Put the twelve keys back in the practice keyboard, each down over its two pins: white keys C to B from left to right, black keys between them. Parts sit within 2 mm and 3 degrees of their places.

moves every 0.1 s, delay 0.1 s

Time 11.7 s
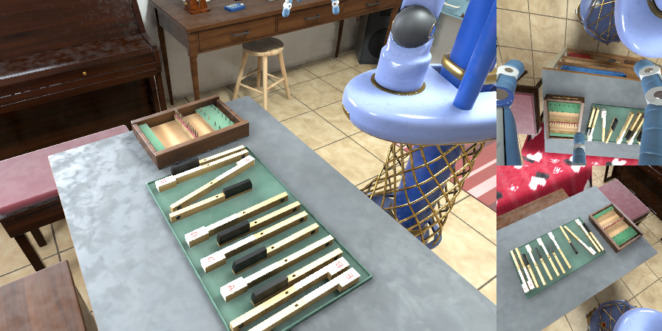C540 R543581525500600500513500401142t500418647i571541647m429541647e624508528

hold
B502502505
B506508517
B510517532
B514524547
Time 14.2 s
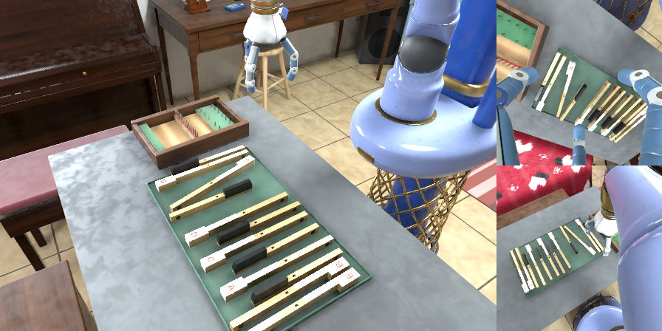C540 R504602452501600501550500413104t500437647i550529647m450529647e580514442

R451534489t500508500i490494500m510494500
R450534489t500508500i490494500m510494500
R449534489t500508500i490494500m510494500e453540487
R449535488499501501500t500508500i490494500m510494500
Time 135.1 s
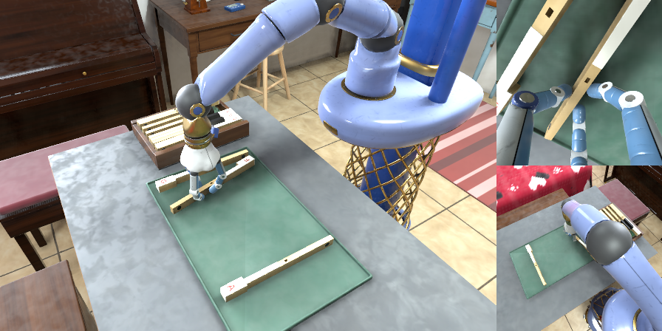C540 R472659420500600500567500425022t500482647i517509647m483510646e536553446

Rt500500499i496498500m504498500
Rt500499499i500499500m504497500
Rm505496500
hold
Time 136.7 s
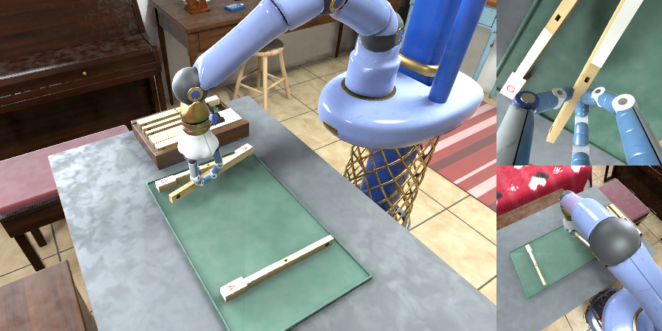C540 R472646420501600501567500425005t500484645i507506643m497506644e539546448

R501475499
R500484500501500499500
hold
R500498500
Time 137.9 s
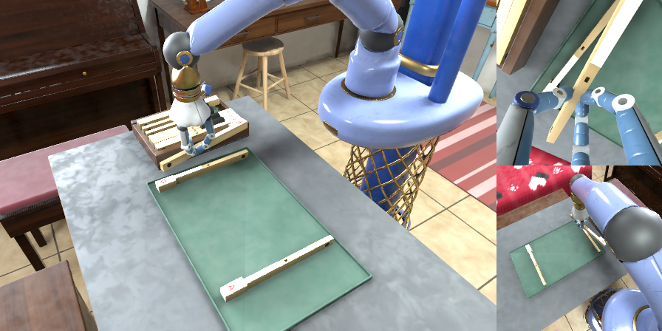C540 R464636438500600502562501421005t500484645i507506643m497506644e537541456

R476500563501507501500e484499522
R476500561501507500500e482502524
R477500554500506500500e482504522
R481501546500506500500
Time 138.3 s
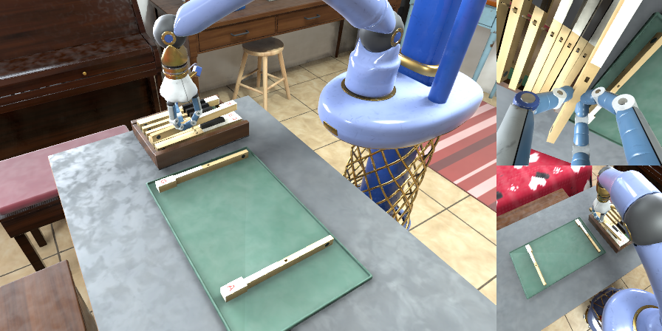C540 R454636465500600502554502416005t500484645i507506643m497506644e529542466

R485504536501505500500
R488506527501503501500
R493507517
R496505509500501500500
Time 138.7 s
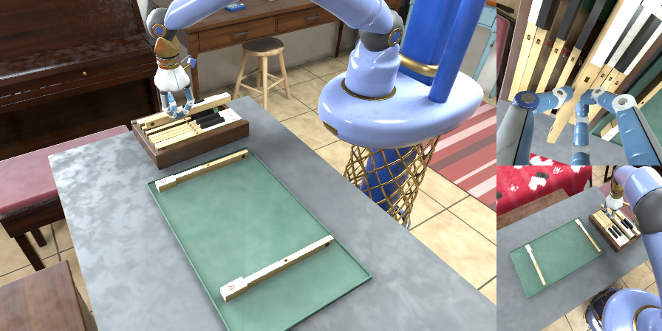C540 R450639477500600503549503413005t500484645i507506643m497506644e524544472

hold
hold
R501500500
hold
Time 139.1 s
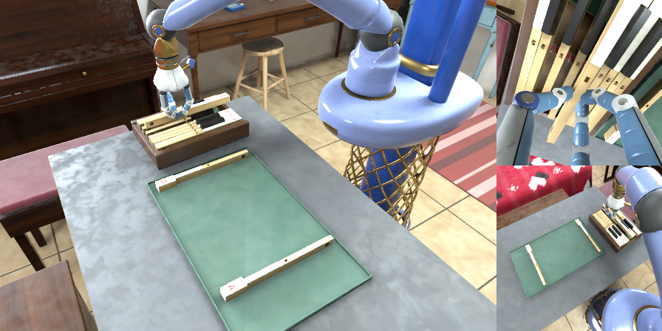C540 R449640478500600503549502413005t500484645i507506643m497506644e524545472

R500500500
R500502500499500500500
R500504500
R500504500499500500500
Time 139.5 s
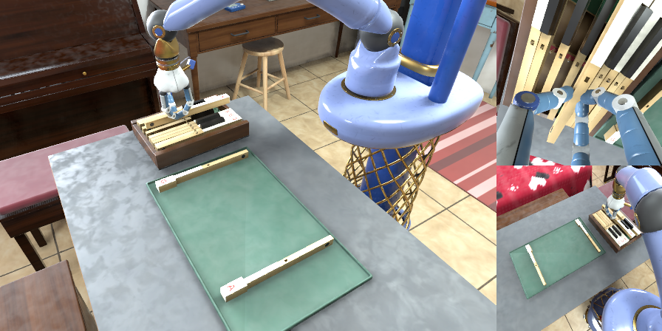C540 R449641478500600502549502413005t500484645i507506643m497506644e523545472

R500505500
R500505500
R500504500
R500504500
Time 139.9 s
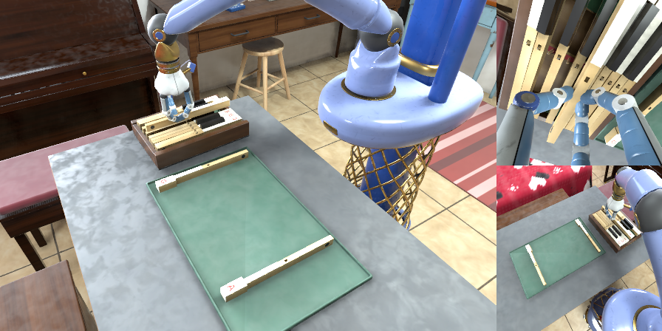C540 R449643478500600501549501413005t500484645i507506643m497506644e523546473

R500505500
R500504500499500501500
R501503500498500502500
R501502501498500503500
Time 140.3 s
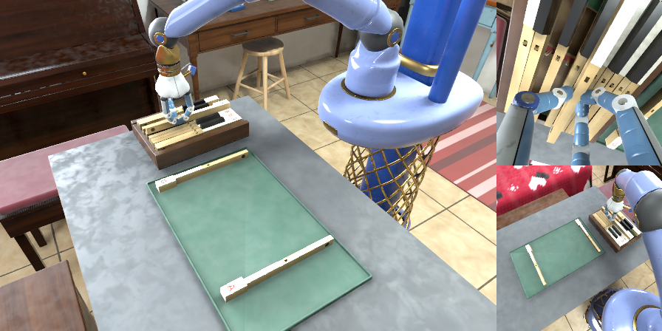C540 R449645478499600500549501413005t500484645i507506643m497506644e523546473

R501503501498500503500
R501503500498501503500
R501503500
R501501500500500501500
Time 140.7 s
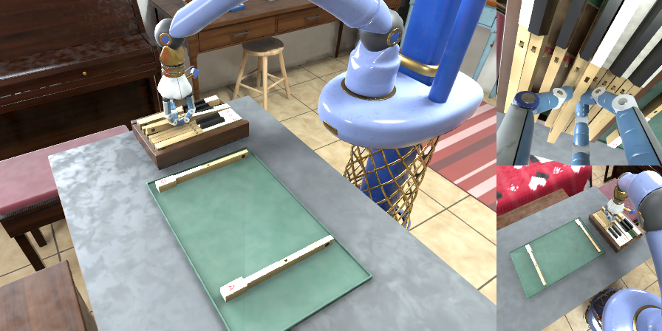C540 R449646478495600498548500412005t500484645i507506643m497506644e524544474

R500500500500500501500
hold
hold
Rt500516492i483489488m518487486
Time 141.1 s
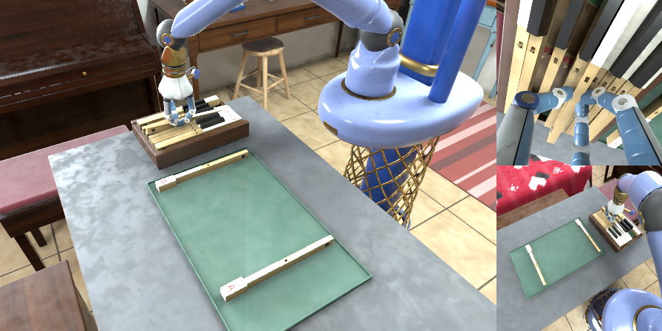C540 R449646478494600498548501412005t500484645i507506643m497506644e524544474

Rt500501500i499500500m501500500
Rt500499500i501500500m499500500
Rt500499500i501500500m499500500
Rt500498499i501500499m499500499
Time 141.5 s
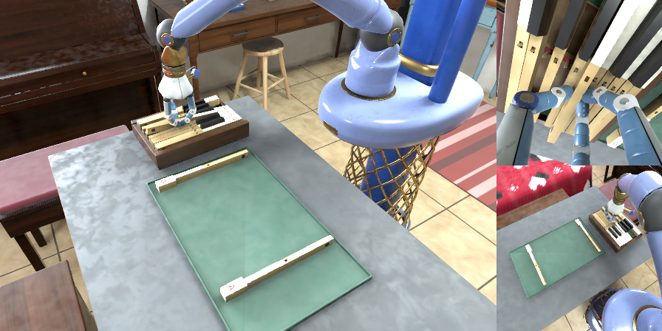C540 R449646478494600498548501412010t500482646i509507644m495508645e524544474

Rt500498499i501501499m498500499
Rt500496500i502501500m497501499
Rt500496500i502501500m497501499
Rt500498500m498501500
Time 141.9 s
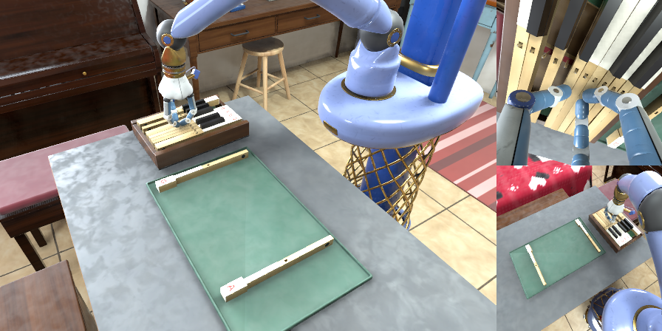C540 R449646478494600498548501412015t500479645i510508643m493509644e524544474

Rt500499500
R500497500t500498501i505502502m493503502
R500491500t500497501i507502502m490503502
R506485494t500498501i507502502m490502502
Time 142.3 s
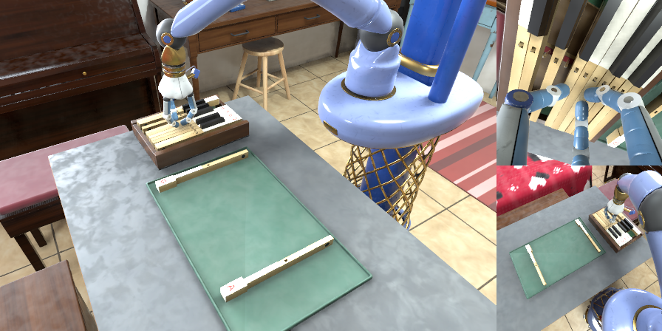C540 R449645478494600498548501412023t500476646i514510645m487511645e524543474

R515480485t500500501
R524483476500499499500t500502501e521483486
R531493468i502501501m498500500
R535501462501500498500t500501500
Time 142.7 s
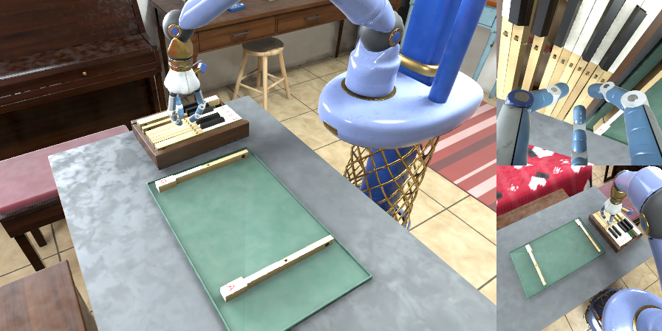C540 R459639468494600497549500413029t500477647i519511646m481511646e533536468

R538504461502500497500
R537508463501499497500
R534512465501499497500e517498481
R527517472501499497500e511504481
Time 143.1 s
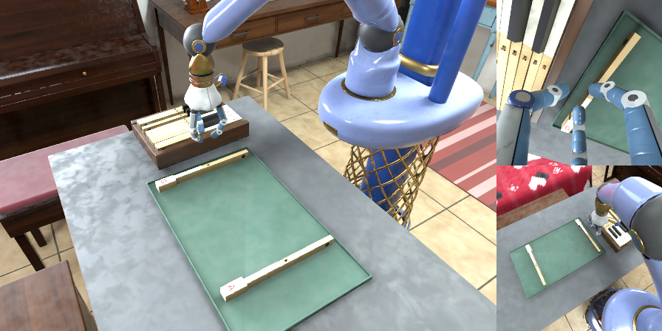C540 R475642451498600499549500413030t500477647i520511646m480511646e542532460

R518522482
R509521491
R503515496500500499500
R501509499
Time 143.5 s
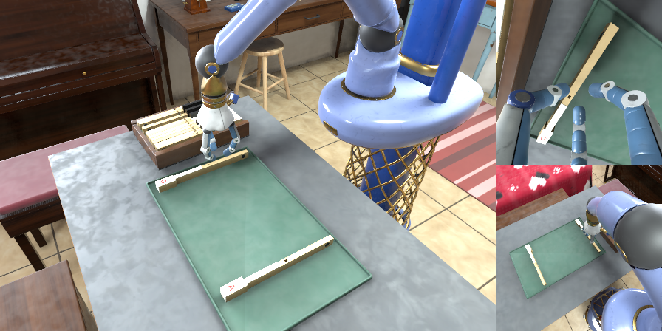C540 R480651446500600500550500413030t500477647i520511646m480511646e542536456

hold
hold
hold
hold
R500505500
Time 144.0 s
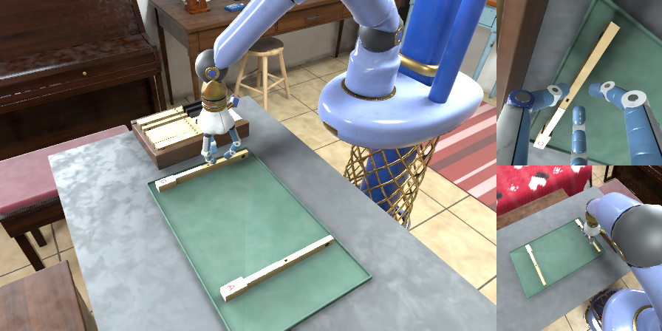C540 R480652446500600500550500413030t500477647i520511646m480511646e541536456

R500511500
R500514500
R500513500
R500510500
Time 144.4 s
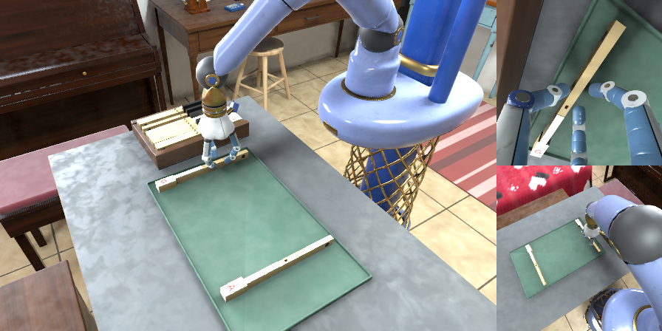C540 R480657446500600500550500413030t500477647i520511646m480511646e539539455

R500507500
hold
hold
R500500500t500503500i498499500m502499500
Rt500505500i496498500m504498500
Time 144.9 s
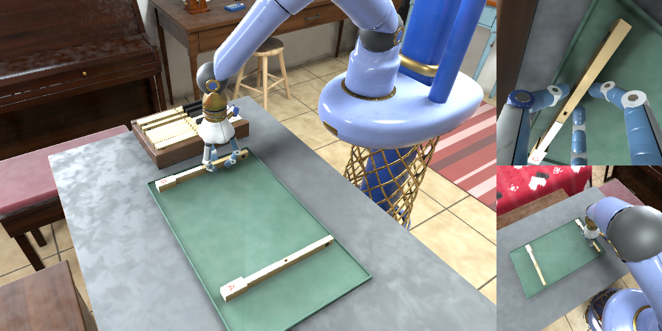C540 R480659446500600500550500413029t500478647i519511646m480511646e538540455

hold
Rt500505500i496498500m504498500
Rt500505500i496497500m504498500
Rt500503500i496497500m504498500
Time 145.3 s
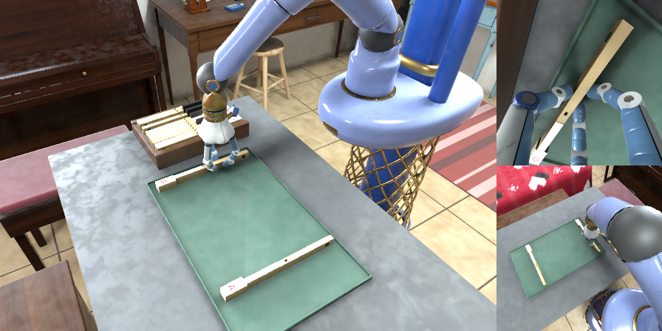C540 R480659446500600500550500413019t500483647i515509647m485509647e538540455

Rt500499500i496497500m500499500
Ri495497500m499500500
Ri495496499
Rt500503499i498498499m501499500
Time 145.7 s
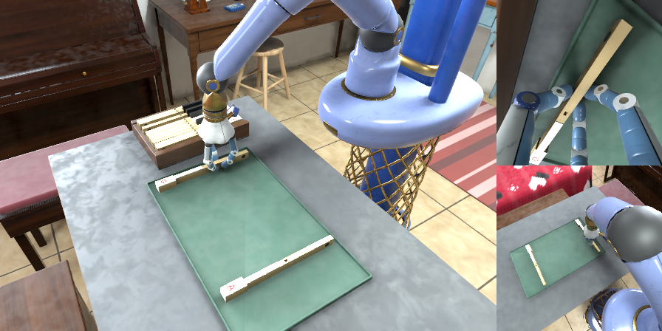C540 R480659446500600500550500413017t500481647i511508647m485509647e538540455

Rt500516493i485490490m517490491
Rt500528484i472482476m531482477
R500499500t500534476i466477464m535479466
R500497500t500533477i469478467m530480470
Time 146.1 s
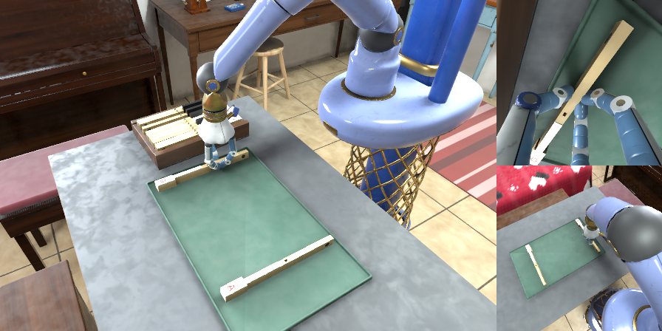C540 R480659446500600500550500413006t500485646i505507644m495507643e538540455

R500494500500499501500
R500488500
R501482500
R501476500
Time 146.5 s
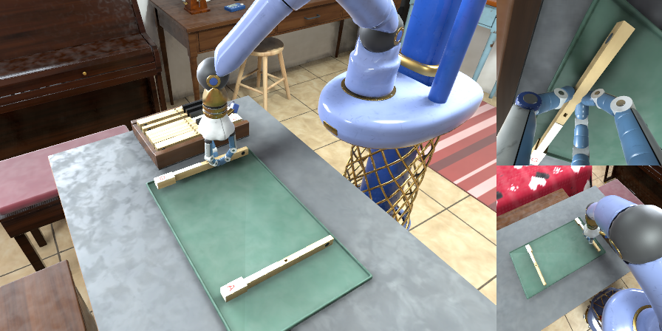C540 R480654446499600500550500414005t500485646i504507644m495507643e540537456

R500471500
R500468500499500501500e514485505
R500468501
R500475500
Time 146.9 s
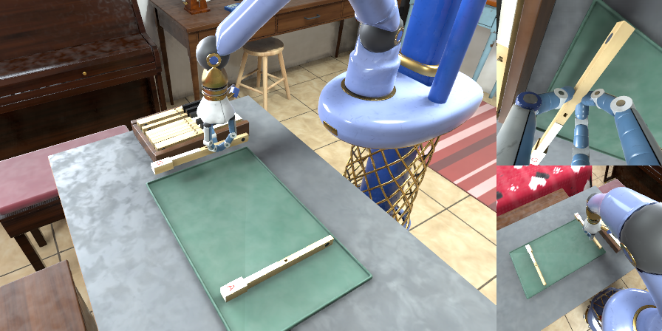C540 R480641446498600499550500414005t500485646i504507644m495507643e546530458

R499484500
R500493500
hold
hold
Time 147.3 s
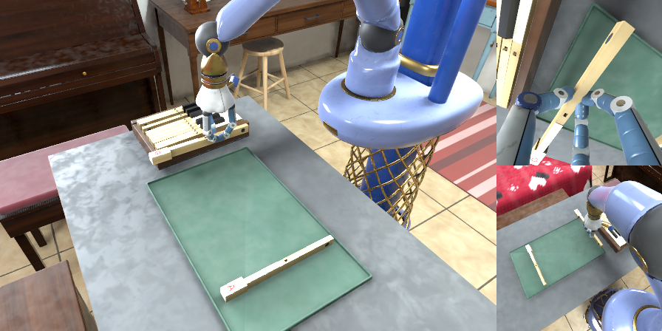C540 R480637446498600499550500414005t500485646i504507644m495507643e548529459

hold
hold
R498499502500505500500
R495499505501512500500
R492500509502521499500
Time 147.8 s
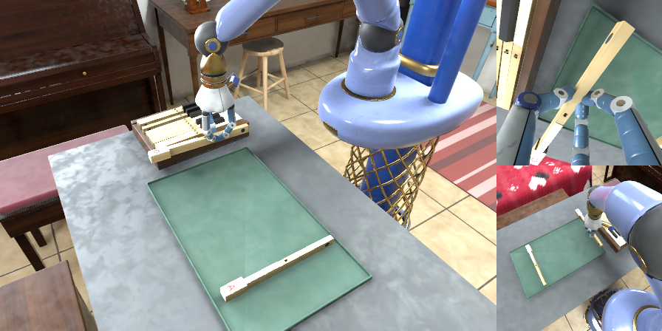C540 R479636447498600500543501410005t500485646i504507644m495507643e547529459

R488500513502531499500
R484500516502539499500e492513490
R483500518501543499500e490515490
R482500519501545499500
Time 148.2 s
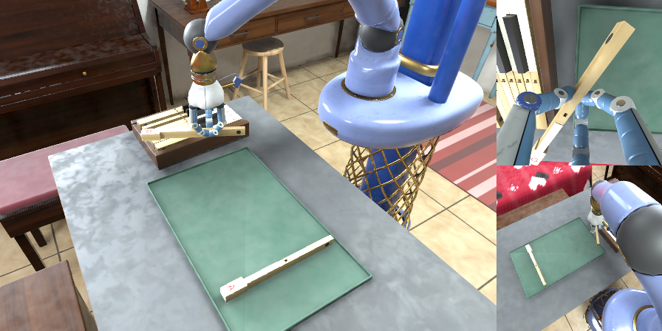C540 R473637454501600503488503401005t500485646i504507644m495507643e543535455

R482499520501546500500
R482500520500546500500
R482500520500546500500
R482500520500546500500e486516499
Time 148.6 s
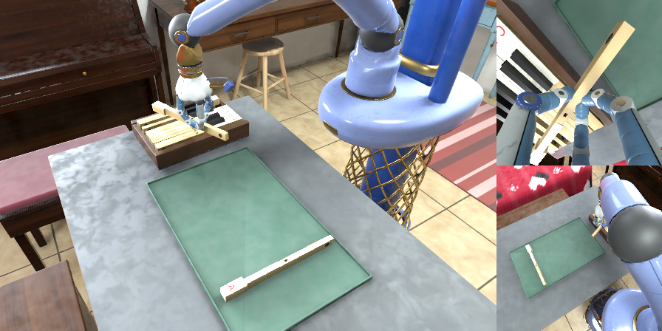C540 R465637463504600502427504432005t500485646i504507644m495507643e537541455

R482500519500546501500e487516500
R482500519500546501500e486515503
R482499520500546500500e485515505
R482500520500545500500e485515506
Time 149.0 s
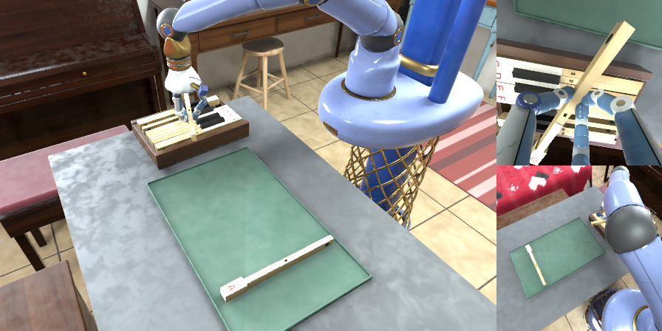C540 R457636471504600499400504496005t500485646i504507644m495507643e530548456

R482500520500545501500e485515507
R482500519500546501500e486515508
R483501519500545501500e486515508
R485502517500539500500
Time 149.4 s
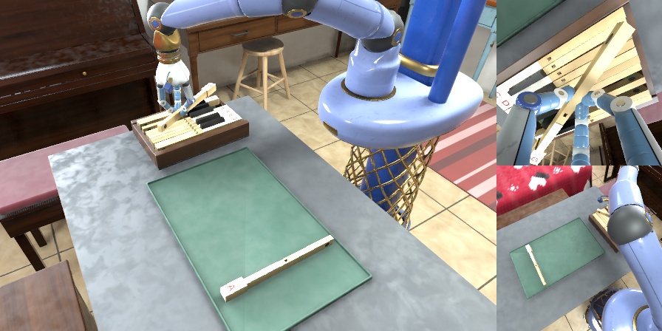C540 R449637480503600497421504561005t500485646i504507644m495507643e524555460

R488503514500531500500
R491505512500520501500
R493505509500511501500
R495504505
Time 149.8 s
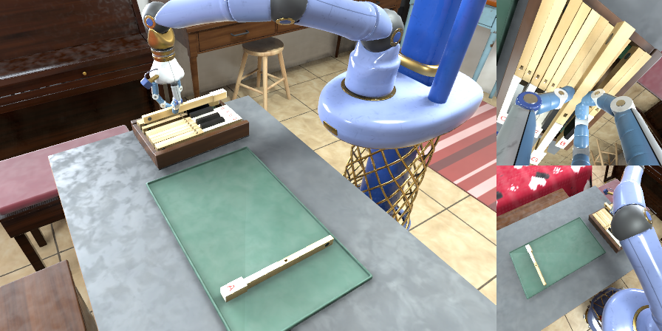C540 R445639485501600496446504584005t500485646i504507644m495507643e520559463

R497503502
R499501501500500501500
hold
hold
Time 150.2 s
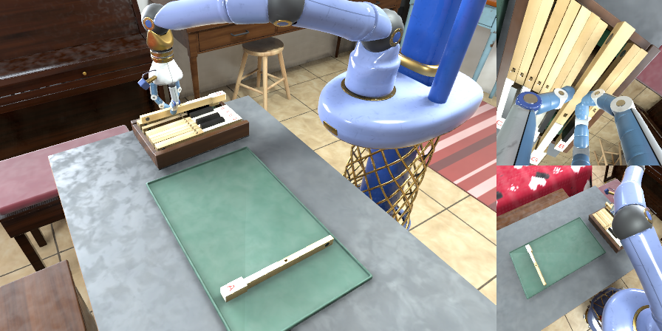C540 R444640486501600496446503584005t500485646i504507644m495507643e520560464

hold
R501501500500500499500
R501503500501499499500
R500504500
R500504500
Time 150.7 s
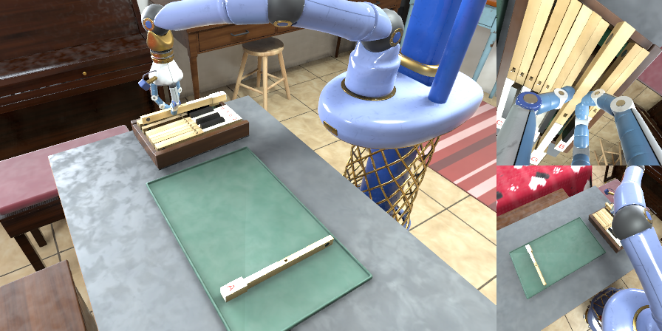C540 R444641486501600497446503584005t500485646i504507644m495507643e519561464

R501505501
R501505500
R500505500
R500505500
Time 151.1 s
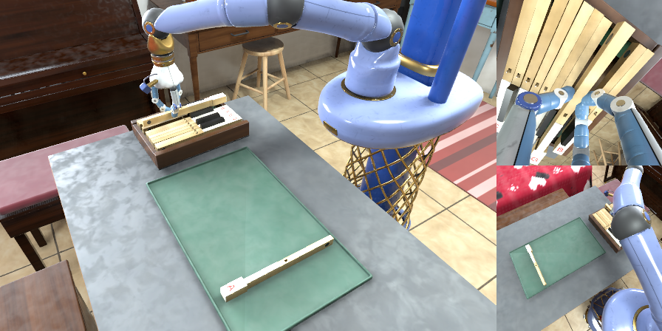C540 R444643486501600497446503584005t500485646i504507644m495507643e519562463

R500505500
R500504500499500501500
R501503501498500503500
R501502501498500503500
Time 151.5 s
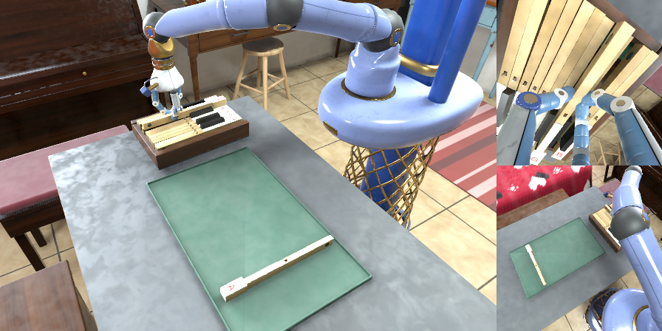C540 R444645486500600496446503584005t500485646i504507644m495507643e519562463

R501502501498500503500
R501502501498501503500
R501501500
hold
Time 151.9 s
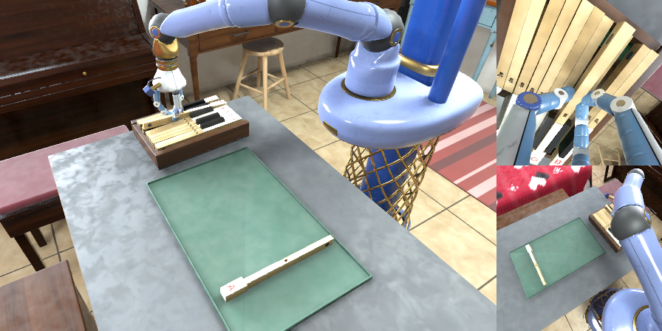C540 R445646486496600493446503584005t500485646i504507644m495507643e520560463

hold
hold
Rt500525485i475482477m523483479
Rt500509496i491493494m509494494
Rt500499500i501500500m499500500
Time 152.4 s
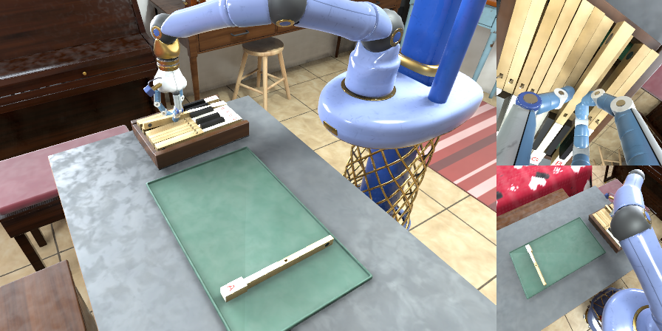C540 R445646486496600493446503584006t500485646i505507644m494507643e520560463

Rt500499500i501501500m499501500
Rt500499500i501501500m499501500
Rt500499499i501500499m499500499
Rt500495499i506502500m495502500
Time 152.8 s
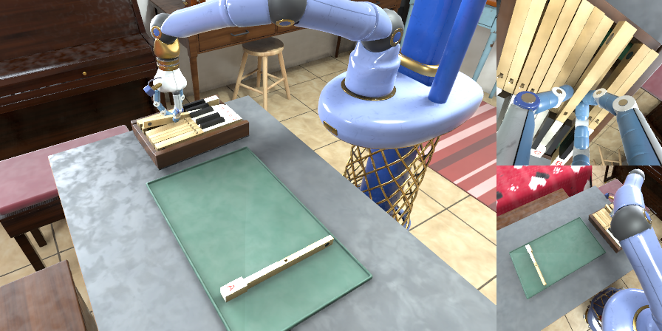C540 R445646486496600493446503584012t500482646i507509645m492509644e520560463

Rt500493500i509502501m492502502
Rt500495501i510502502m491502503
Rt500499501
R500499500i505501501m494501501
